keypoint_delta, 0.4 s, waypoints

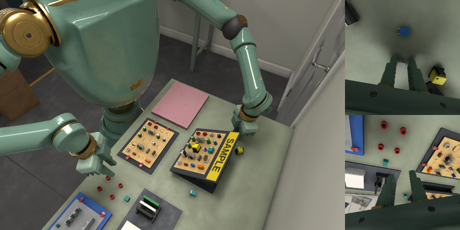R -180 663 313, 34 94 0, 1 0 100, 26. L 265 767 509, -9 100 -1, 13 1 -99, 21. Base. Camera 1585, 1 79 62, 100 -1 0

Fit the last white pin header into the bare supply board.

L499503500501501499501501499 B500500500
